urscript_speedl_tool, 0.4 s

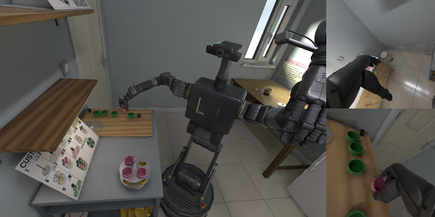R -272 735 1053, 0 100 0, -83 0 56, 30, tips 15 14 124, 15 75 125, 6 44 72, -10 40 64, -21 39 58. L 317 203 275, 0 100 -1, 56 0 83, 96, tips 15 12 123, 21 -106 124, 4 -106 125, -13 -107 122, -28 -104 102. Base. Camera 783, 5 56 83, 100 -9 0

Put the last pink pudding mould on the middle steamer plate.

speedl(in_tool([0.073, -0.106, -0.099, 0.00, 0.00, 0.00]), a=5) # right
rq_move(215) # right
set_thumb([-0.001, 0.004, 0.002]) # right
set_index([0.001, -0.004, -0.001]) # right
set_middle([0.000, 0.000, -0.007]) # right
set_ring([0.000, 0.000, -0.004]) # right
set_little([0.001, 0.000, -0.007]) # right
speedl(in_tool([0.000, 0.000, 0.000, 0.00, 0.00, 0.00]), a=5) # left
rq_move(0) # left
set_thumb([0.000, 0.000, 0.000]) # left
set_index([0.000, 0.000, 0.000]) # left
set_middle([0.000, 0.000, 0.000]) # left
set_ring([0.000, 0.000, 0.000]) # left
set_little([0.000, 0.000, 0.000]) # left
set_base([0.000, 0.000, 0.000])
